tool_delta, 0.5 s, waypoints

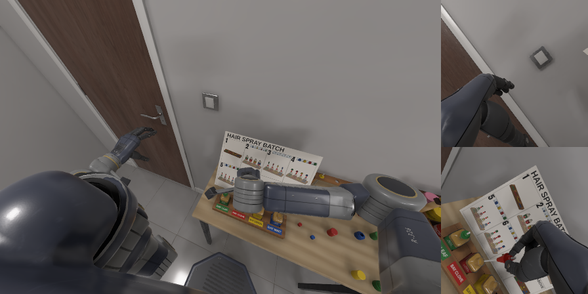R 98 521 259, 24 97 0, 1 0 100, 2, tips 16 34 124, 16 56 126, 6 45 64, -10 42 57, -22 41 52. L -286 439 403, 27 71 66, -27 71 -65, 96, tips 15 12 123, 21 -106 124, 4 -106 125, -13 -107 122, -28 -104 102. Base. Camera 731, 0 74 67, 100 0 0

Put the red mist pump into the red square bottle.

R510498540498497500498t501508498i501492497m500500500r500500500l501499501 L500500500500500500500 B500500500
